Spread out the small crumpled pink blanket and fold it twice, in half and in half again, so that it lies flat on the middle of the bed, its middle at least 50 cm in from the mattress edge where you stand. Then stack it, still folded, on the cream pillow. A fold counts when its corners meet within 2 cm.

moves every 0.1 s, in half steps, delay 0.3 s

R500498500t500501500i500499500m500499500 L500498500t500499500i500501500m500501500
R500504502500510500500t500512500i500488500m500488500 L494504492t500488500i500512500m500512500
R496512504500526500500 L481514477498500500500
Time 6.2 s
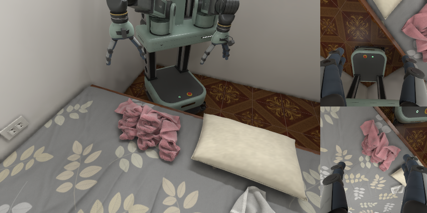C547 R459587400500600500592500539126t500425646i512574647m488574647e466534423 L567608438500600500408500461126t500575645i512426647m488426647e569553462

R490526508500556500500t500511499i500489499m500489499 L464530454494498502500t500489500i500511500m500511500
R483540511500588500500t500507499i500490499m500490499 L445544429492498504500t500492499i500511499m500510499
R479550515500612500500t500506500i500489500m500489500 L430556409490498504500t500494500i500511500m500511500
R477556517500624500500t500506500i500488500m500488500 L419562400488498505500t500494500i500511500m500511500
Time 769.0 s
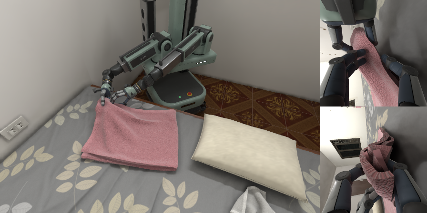C547 R414668409508517402499599517008t500484646i512508647m488512647e430650482 L427673419419534452529594517032t500525645i512475646m488476647e494648466

L504500502t500496500i500505500m500505500
L504502502t500496500i500505500m500505500
L504504502t500496500i500505500m500505500
L504504502t500496500i500505500m500505500
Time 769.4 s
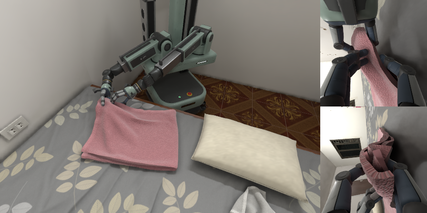C547 R414668409508517402499599517008t500484646i512508647m488512647e430650482 L428673419419534452529594517021t500519645i512482646m488482647e494648466

L504504502t500495500i500505500m500506500
Lt500495500i500505500m500506500
L502502500t500495500i500505500m500507499
L502500500t500495500i500506500m500507499
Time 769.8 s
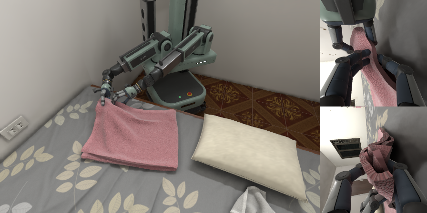C547 R414668409508517402499599517008t500484646i512508647m488512647e430650482 L428674419419534452529594517011t500515645i512487647m488486647e494649467

Lt500494500i500506500m500508499
Lt500493499i500507499m500508499
Lt500498499i500508499m500504499
Li500509499m500504498
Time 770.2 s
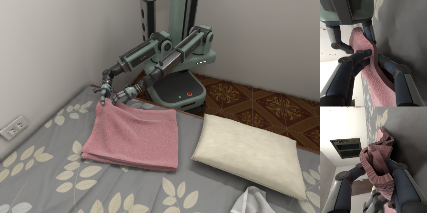C547 R414668409508517402499599517008t500484646i512508647m488512647e430650482 L428674419419534452529594517005t500512646i512490648m488489648e494649467

Lt500485493i500511495m500514494
Lt500474487i500518490m500522490
Lt500467481i500523486m500527486
Li500523486
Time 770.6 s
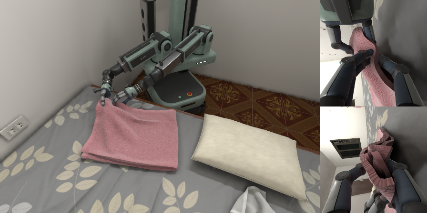C547 R414668409508517402499599517009t500484646i512508647m488512647e430650482 L428674419419534452529594517004t500513647i512494649m488490649e494649467

hold
hold
R500508500504500500500 L502504500i500522487
R500518500506500502500 L502508500
R500526500508502502500 L500512500
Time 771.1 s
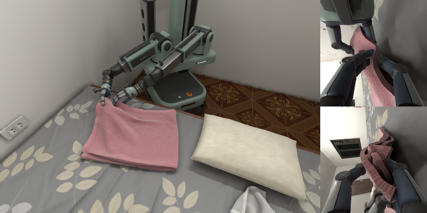C547 R414668409508517402499599517009t500484646i512508647m488513647e430650482 L428674419419533452529594517000t500509646i512495647m488492648e494649467

R502528500510502502500 L500512500
R502528500510502500500 L500510500
R502528500510502500500 L500510500
R502530500510502500500 L500510500
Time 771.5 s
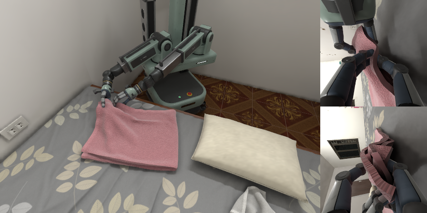C547 R414672409507521402498598521008t500484646i512508647m488512647e430652481 L428676419419534452529594517000t500508646i512495647m488492648e494651466

R502530500510502502500 L500512498
R502530500510502502500 L500512498
R502528500510502502500 L500510500
R502516498t500510496i500493497m500493497 L502506500
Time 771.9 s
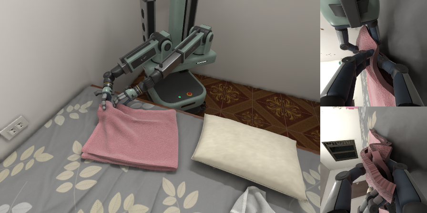C547 R414677409506526404499597526008t500485646i512508647m488512647e430653481 L428678419419534452529594517000t500508646i512495647m488492648e494652466

R502502498t500504498i500501498m500498498
R502494498t500501499i500505499m500501499 L502498500
R502490498t500497499i500508499m500505499 L500496500
R500490498t500497500i500507500 L500494500
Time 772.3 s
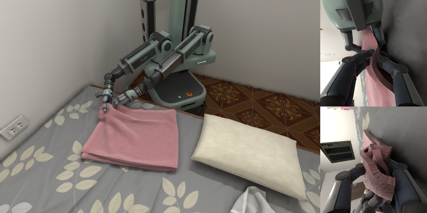C547 R414682409505531405499595531009t500485646i512509647m488512647e431654480 L428680419419534452529594517000t500508646i512495647m488493648e494654466

R500488498t500495500i500508500m500507500
R500488496t500496500i500507499
R502488496t500494500i500505500m500507500 L502496500
R502490498t500497500i500502500m500503500 L502494500
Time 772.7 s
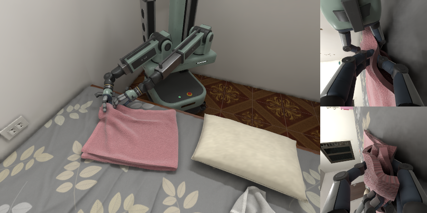C547 R414681408505531405499595531020t500481646i512518647m488518646e431653480 L428680419419534452529594517000t500508646i512495647m488493648e494654466

R502490498t500495500i500503500m500504500
R502490498i500503500
R502490498t500495500i500505500m500505500 L500496500
R502490498t500496500i500504500
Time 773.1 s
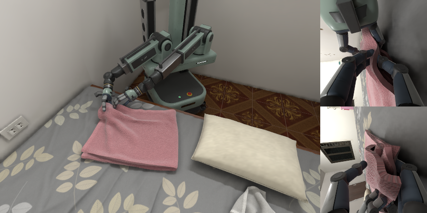C547 R414679408505531405498595531030t500476646i512523647m488523647e431652479 L428679419419534452529594517000t500508646i512495647m488493648e494653466

R502488498t500495500i500505500m500505500 L500494500
R502488496t500496500i500504500m500504500
R502488496t500495500i500505500m500505500 L502494500
R500490498t500496500i500505500m500505500
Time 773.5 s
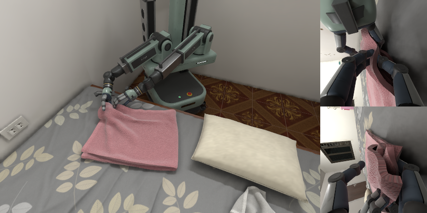C547 R414678407505531405499595531040t500471646i512528647m488528647e431651479 L428679419419534452529594517000t500508646i512495647m488493648e494653466

R500490498t500495500i500505500m500505500
R502490498t500495500i500505500m500505500 L502496500
R502490498
R502492498
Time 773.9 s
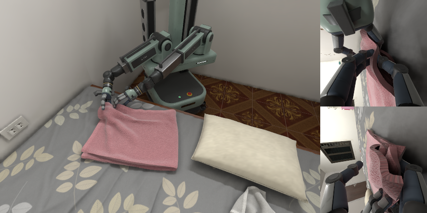C547 R414676407505531405498595531049t500466646i512533647m488533647e431650479 L428679419419534452529594517000t500508646i512495647m488493648e494653466

L500496500
hold
hold
hold
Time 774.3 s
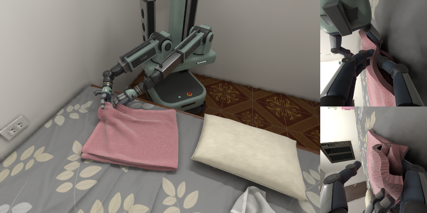C547 R414675406505531405499595531058t500462646i512537647m488537647e431649479 L428678419419534452529594517000t500508646i512495647m488493648e494653466

L500490498
L500484496500498500500
L500478496
L498478494500496500500
L498482490500496500500
L495488484500494500500
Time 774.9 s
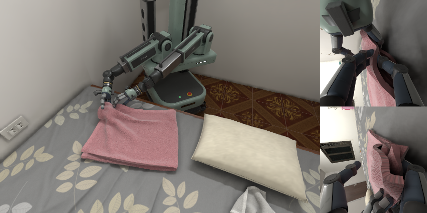C547 R414675406505531405499595531058t500462646i512537647m488537647e431649478 L428677418419534452529594517000t500508646i512495647m488493648e493651466

L495492480500494502500
L495494478500494502500
L495494478500494500500
L495494478500494500500
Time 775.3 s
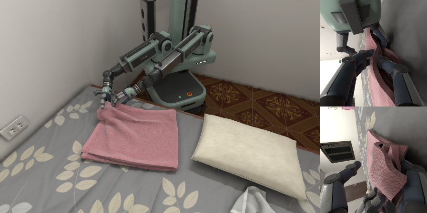C547 R414675406505531405499595531058t500462646i512537647m488537647e431649478 L427675417420534450529594518000t500508646i512495647m488493648e492649466

L495498482500494500500
L495504484500494500500
L495508486500494500500
L497510488500494500500
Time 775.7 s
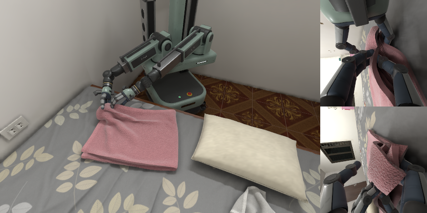C547 R414675406505531405499595531058t500462646i512537647m488537647e431649478 L426674413422534447528594519000t500508646i512495647m488493648e490649463

L497510488500494500500
L497510488500494500500
hold
hold
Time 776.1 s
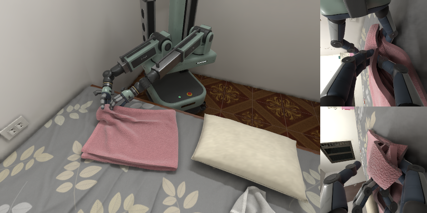C547 R414675406505531405499595531058t500462646i512537647m488537647e431649478 L425675411424534445527594520000t500508646i512495647m488493648e488650462

hold
Rm500499500
hold
hold
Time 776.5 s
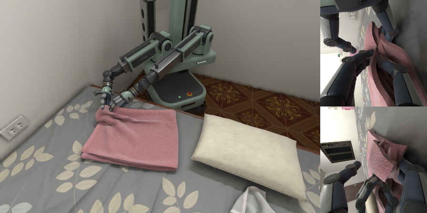C547 R414675406505531405498595531058t500462646i512537647m488538647e431649478 L425677409425534443527594520000t500508646i512495647m488493648e487651462

R502496500500494500500 L502494498
R500496502500490500500 L502488496
R500496502500486500500 L502484494
R500498500500484500500 L500484492
R500498500500484500500 L500488490
R500498500500486500500 L499492488500498500500
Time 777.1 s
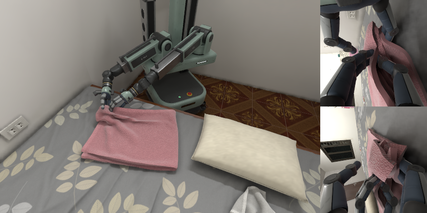C547 R414675407508531405498595531058t500462646i512537647m488537647e429649478 L425676409425534443527594520000t500508646i512495647m488493648e487650462

R500498500500490502500 L499496486
L499498484
L499498484500498500500
R502496500 L497498486
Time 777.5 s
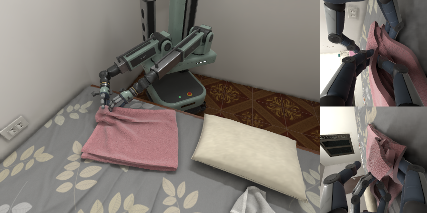C547 R414675407516531406495595530058t500462646i512537647m488537647e424650477 L425675407426534442527594521000t500508646i512495647m488493648e487649460

L498500490
L500502494
hold
hold
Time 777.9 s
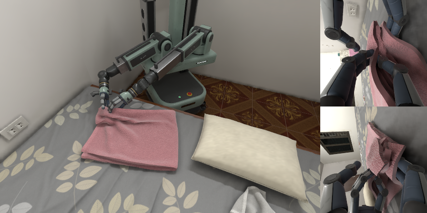C547 R414675407518531406494595530058t500462646i512537647m488537647e424650477 L424675405426534442527594521000t500508646i512495647m488493648e486649459

hold
R502496500t500497500i500503500m500502500 L500502504500502502500
R502494498t500495500i500505500m500505500 L500504506
R502490498 L503506512500504500500
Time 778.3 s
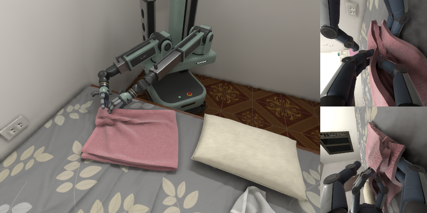C547 R414675407518531406494595530058t500462646i512537647m488537647e424650477 L424675404426534442527594521000t500508646i512495647m488493648e486650458

R502490498t500495500i500505500m500505500 L503504516500504500500
R502490498t500496500i500504500m500504500 L503502518500504500500
R502492498t500495500i500505500m500506500 L503500518500504500500
R502490496t500496500i500504500m500505500 L503500518500504500500
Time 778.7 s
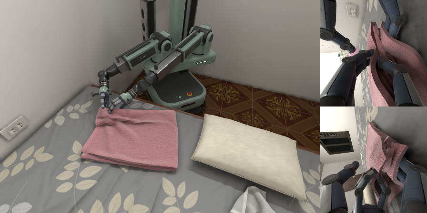C547 R414674406518531406494595530067t500457646i512542647m488542647e424649477 L424676406425534443527594520000t500508646i512495647m488493648e487651459

R502490498t500495500i500505500m500507500 L503498518500504502500
R502490498t500496500i500504500m500503500 L501496516496504506500
R502490498t500495500i500505500m500504500 L502492510491502512500
R502490498t500496500i500504500 L502488504489502517500
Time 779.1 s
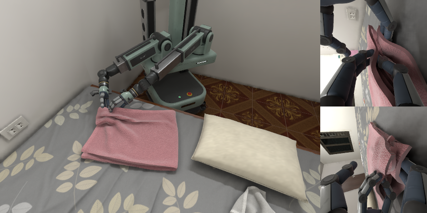C547 R414673406518531406494595530077t500453646i512546647m488548647e424648477 L424677408424534445527594520000t500508646i512495647m488493648e487651460

R502490498 L504486500487500517500
L504486500487500517500
L506488500487500517500
L504488500487500519500
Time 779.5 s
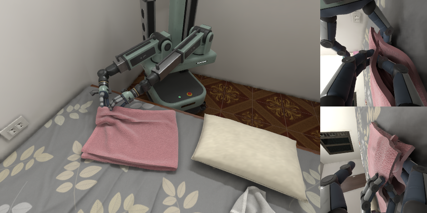C547 R415672405518531407494595530087t500447646i512551647m488552647e424647476 L424675410421524444520597514000t500508646i512495647m488493648e489655462

L506486500487500519500
R500498500 L504486500487500519500
L504486500487498519500
L504486500487498519500
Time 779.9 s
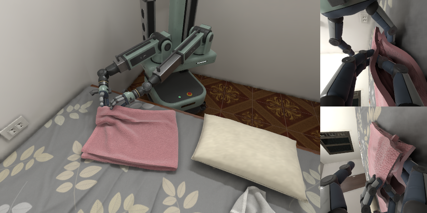C547 R415671405518531407494595530088t500447646i512552647m488552647e424647476 L425673410419514443511599508000t500508645i512495647m488493648e491658463

L504488500487500517500
L504490500491500512500
hold
hold
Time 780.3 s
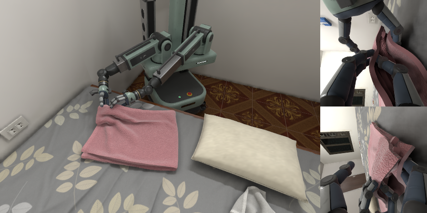C547 R414672405518531406494595530088t500447646i512552647m488552647e424647476 L425671410418501442501600500000t500508645i512495647m488493648e491663463

hold
hold
L502492500498500502500
L502488498496500506500
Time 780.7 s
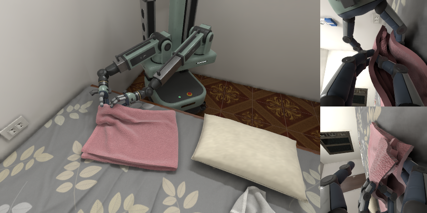C547 R414672405518531406494595530088t500447646i512552647m488552647e424647476 L426670410419496442497600497000t500508645i512495647m488493648e491665463

L502484496494500508500
L504484496494500508500
L504482496494500508500
L504482496494500508500
L502482496494500508500
